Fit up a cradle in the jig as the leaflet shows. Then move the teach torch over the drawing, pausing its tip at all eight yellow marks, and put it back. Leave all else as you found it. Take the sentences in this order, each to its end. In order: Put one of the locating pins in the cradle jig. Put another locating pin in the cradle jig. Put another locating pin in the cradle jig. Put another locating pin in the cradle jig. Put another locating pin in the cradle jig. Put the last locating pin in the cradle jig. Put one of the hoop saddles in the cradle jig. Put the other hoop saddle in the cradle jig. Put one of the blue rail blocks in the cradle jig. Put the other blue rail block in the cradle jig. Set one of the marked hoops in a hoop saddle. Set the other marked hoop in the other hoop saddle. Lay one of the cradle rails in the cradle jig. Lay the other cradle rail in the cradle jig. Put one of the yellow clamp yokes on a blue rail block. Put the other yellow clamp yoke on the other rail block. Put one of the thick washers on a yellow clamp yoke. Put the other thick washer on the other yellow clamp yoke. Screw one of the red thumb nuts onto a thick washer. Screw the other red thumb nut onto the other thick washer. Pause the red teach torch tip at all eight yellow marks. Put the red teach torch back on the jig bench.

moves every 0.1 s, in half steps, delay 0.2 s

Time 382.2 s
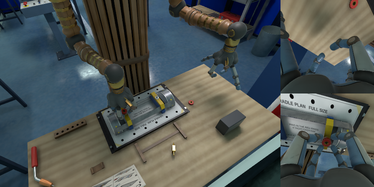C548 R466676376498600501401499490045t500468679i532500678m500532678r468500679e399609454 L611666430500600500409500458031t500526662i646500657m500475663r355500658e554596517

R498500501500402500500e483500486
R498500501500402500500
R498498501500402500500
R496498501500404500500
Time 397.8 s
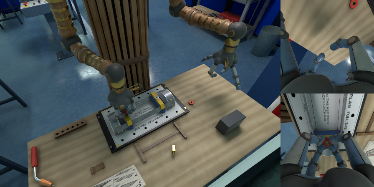C548 R466676376498600500458499409027t500476677i523499676m501523677r476500677e395609451 L611666430500600500409500458031t500526662i646500657m500475663r355500658e554596517

R493500503500598500500
R493500503500598500500
R495500503500600500500e509500506
R495500503500600502500
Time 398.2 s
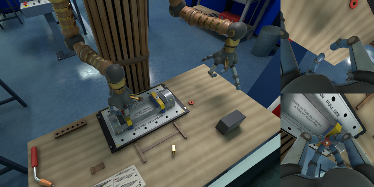C548 R466676376499600502404499472027t500475677i522500676m500522676r476499678e399609454 L611666430500600500409500458031t500526662i646500657m500475663r355500658e554596517

R495500503500598500500
R496500501500598500500t500512494i485503492m497484492r518500490
R496500501500570500500
R496500501500528500500
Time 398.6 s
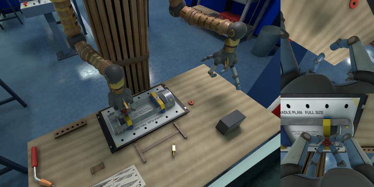C548 R466676376500600502411499546027t500476677i522500676m499523677r475499678e402609456 L611666430500600500409500458031t500526662i646500657m500475663r355500658e554596517

Rm499483490r520500489
hold
Rt500511494i487501493m499485491r518500490
Rt500505498i494501497m499493497r508500496
Rt500499500i501500500m500500501r500500501
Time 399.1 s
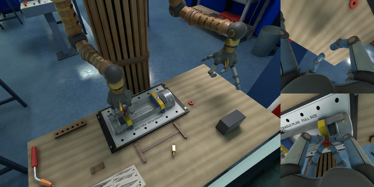C548 R466676376501600502418499557031t500474678i523500676m499524678r473499679e402609457 L611666430500600500409500458031t500526662i646500657m500475663r355500658e554596517

Rm500501500r499500500
Rt500498500i502500500m500501500r499500500
Rm500502499r498500499
Rt500497500i503500500m500503500r498500500
Rr498500500
Rt500499500r499500500
Rt500499500i503500501m500503500r498501500
Rt500498501i504500502m501504501
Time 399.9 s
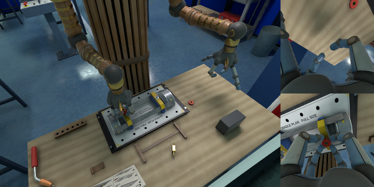C548 R466676376500600502418499557036t500471678i526500676m499527677r470499678e402609457 L611666430500600500409500458031t500526662i646500657m500475663r355500658e554596517

Ri504500502r498501500
R500500502t500498501i504500501
R498500501500470500500m501502501
R498500501500428500500
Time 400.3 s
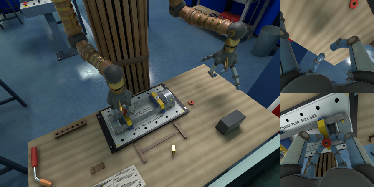C548 R466676376500600502418499557042t500469678i530500678m499531678r469500678e402609457 L611666430500600500409500458031t500526662i646500657m500475663r355500658e554596517

R498500501500408500500
R498498501500402500500e483502484
R498498501500402500500
R500500502500402500500
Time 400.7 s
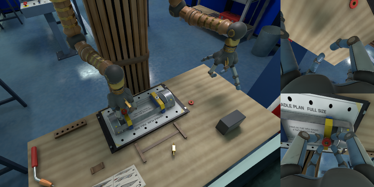C548 R466677376499600502400499506044t500468679i532500678m500532679r468500678e401609455 L611666430500600500409500458031t500526662i646500657m500475663r355500658e554596517

R500500502500402500500
R498498501500402500500
R498498501500402500500
R498500501500402498500
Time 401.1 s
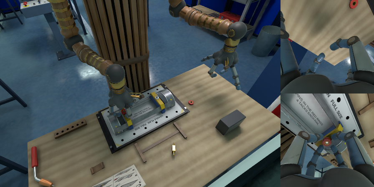C548 R466676376497600500431498428044t500468679i532500678m500532679r468500678e397609452 L611666430500600500409500458031t500526662i646500657m500475663r355500658e554596517

R498500501500404498500e480498487
R498500501500404500500
R498500501500402500500
R498498501500402500500
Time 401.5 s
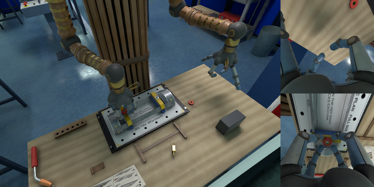C548 R466676376498600499499499400044t500468679i532500678m500532679r468500678e393609450 L611666430500600500409500458031t500526662i646500657m500475663r355500658e554596517

R500498502500402500500
R498498501500402500500
R496500501500402500500e477496482
R498500501500404500500
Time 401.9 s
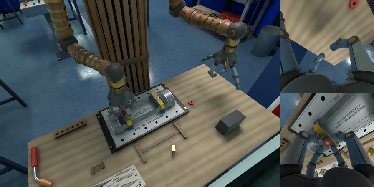C548 R466676376499600498569499428044t500468679i532500678m500532679r468500678e390609448 L611666430500600500409500458031t500526662i646500657m500475663r355500658e554596517

R498500501500404500500
R496500501500402498500
R496498501500402498500
R498498501498402500500e477496474
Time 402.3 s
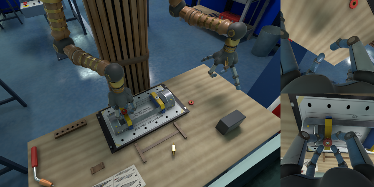C548 R466677376501600498599499485044t500468679i532500678m500532679r468500678e387608444 L611666430500600500409500458031t500526662i646500657m500475663r355500658e554596517

R498498501498402500500
R496500499500400500500
R496500501500398500500
R498500501500398500500e477492466
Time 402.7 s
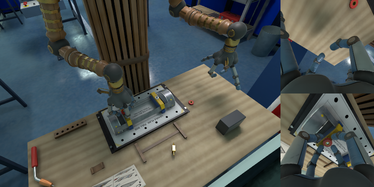C548 R466676376502600500575499566044t500468679i532500678m500532679r468500678e381607438 L611666430500600500409500458031t500526662i646500657m500475663r355500658e554596517

R500498502500398500500
R498498501500398498500
R496500501500396498500
R498500501500394500500e471484446
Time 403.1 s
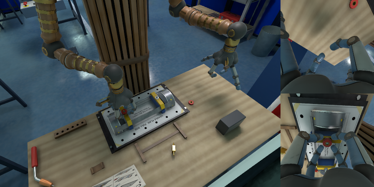C548 R466676376502600501505499600044t500468679i532500678m500532679r468500678e377605430 L611666430500600500409500458031t500526662i646500657m500475663r355500658e554596517

R498498501500414500500
R498498501500458498500
hold
hold
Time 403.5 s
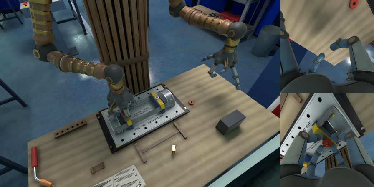C548 R466676376500600502448498585044t500468679i532500678m500532679r468500678e373602421 L611666429500600500409500458031t500526662i646500657m500475663r355500658e554596517

hold
Rt500505500i496500500m500495500r504500500
Rt500510500i491500500m500490500r509500500
Rt500502499i497500499m500496498r503500499
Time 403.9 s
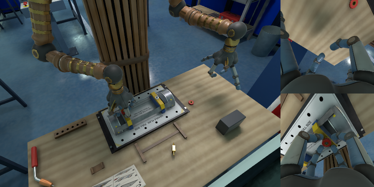C548 R466676376501600502448498585044t500469679i532500678m500532679r468500678e372602421 L611666430500600500409500458031t500526662i646500657m500475663r355500658e554596517

Rt500505497i491500496m500490495r510500496
Rt500510494i485500492m500485492r517500491
Rt500513493i482500490m500481490r521500489
Rt500510495i488500494m499485492r517500491
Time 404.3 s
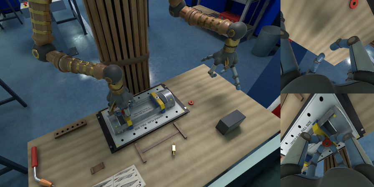C548 R466677376501600502448498585029t500475677i523500676m501524677r474500678e372602421 L611666430500600500409500458031t500526662i646500657m500475663r355500658e554596517

Rt500507497i492500497m499489495r513500494
R498498501498520500500
R498498501498564500500t500508496i491500496m499488494r515500493
R498498501500596500500t500510495i489500494m498486492r517500491
R498498501500604500500t500511494i487500492m498483491r519499490
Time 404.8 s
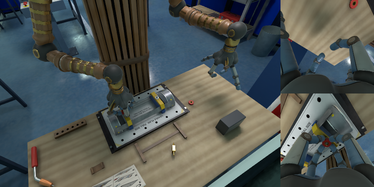C548 R466677376502600502469499595028t500476677i522500676m501524677r474500678e374603425 L611666430500600500409500458031t500526662i646500657m500475663r355500658e554596517

R498498501500604500500t500511494i486500492m498482490r520499489
R498498500500602500500e523510534
R498498500500602500500
R496498499500602500500m496482491r519499490
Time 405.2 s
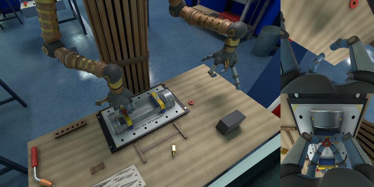C548 R466677376503600500547499588027t500476677i522500676m502523677r474501677e379606435 L611666430500600500409500458031t500526662i646500657m500475663r355500658e554596517

R496498499500602500500
R496498499500602502500e522504521
R497498497500600502500
R497498497500598500500
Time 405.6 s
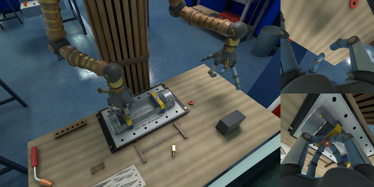C548 R466677376502600499596499529027t500477677i522501676m502524677r474501677e383607442 L611666430500600500409500458031t500526662i646500657m500475663r355500658e554596517

R494498499500598500500m495481490
R494498499500598500500
R494498499500598500500e516504512
R492498498500598502500
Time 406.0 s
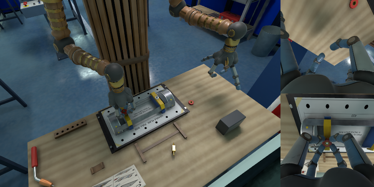C548 R466677376501600498589498455027t500477677i523500676m502524677r475501677e388608447 L611666430500600500409500458031t500526662i646500657m500475663r355500658e554596517

R492498498500598502500
R492498498500598500500i484501492m493481490r517498491
R492498500500598500500
R492498500500598502500
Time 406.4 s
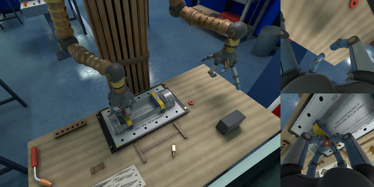C548 R467677376499600498533499406027t500476677i523500676m502523677r475501677e392609449 L612666430500600500409500458031t500526662i646500657m500475663r355500658e554596517

R492498500500598502500e513500505
R491498502500598500500
R491498502500598500500
R491498502500598500500m493483490
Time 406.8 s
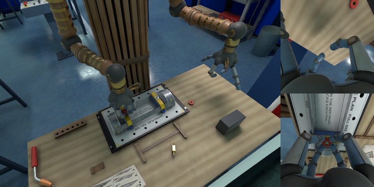C548 R467677376498600499468499405027t500475677i523499676m502523677r475500677e395609451 L612666430500600500409500458031t500526662i646500657m500475663r355500658e554596517

R493498503500598500500
R493498503502598500500
R493498503502598500500
R493498503500598502500e507500506
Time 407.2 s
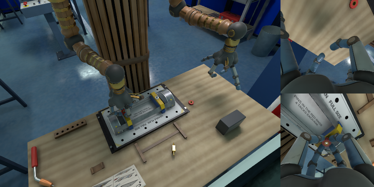C548 R466677375499600501407499462027t500475677i522499676m500522677r474499678e399609454 L611666430500600500409500458031t500526662i646500657m500475663r355500658e554596517

R495498505500596502500
R495498505500596500500t500513494i487501493m496484491r520501490
R495498503500588500500
R497498503500552500500
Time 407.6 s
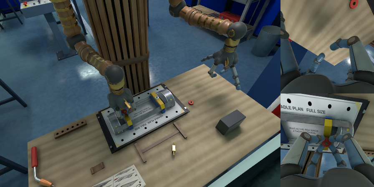C548 R466677375499600502404499527027t500475677i521500676m499522677r474498678e401609455 L611666430500600500409500458031t500526662i646500657m500475663r355500658e554596517

R498498501500516500500
hold
Rt500508496i494499496m496490494r514501493
Rt500505497i495499497m497493496r510501495
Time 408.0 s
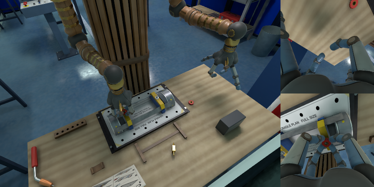C548 R466677376500600502418499557028t500475678i521501676m499523677r473499678e402609457 L611666430500600500409500458031t500526662i646500657m500475663r355500658e554596517

R497498503t500502499i498500499m499497499r503500499
Rt500499500i500501500m501500500r500499500
Rt500499500i501500500m500501500r499500500
Rt500499500i501500500m500502500r498500500
Rt500498500i502500500
Rt500497500i503500500m500503500r497500500
Rr499500500
Rt500498500i503500501m500504500r499501500
Rt500498500i504500501m500504501r499501500
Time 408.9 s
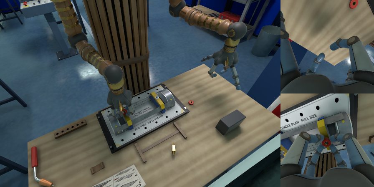C548 R466677376500600502418499557035t500471678i525501676m499526677r470498679e402609457 L611666430500600500409500458031t500526662i646500657m500475663r355500658e554596517

Ri505500502
Rm500503501r499501500
R498498501500490500500t500499501i503499501
R498498501500454500500
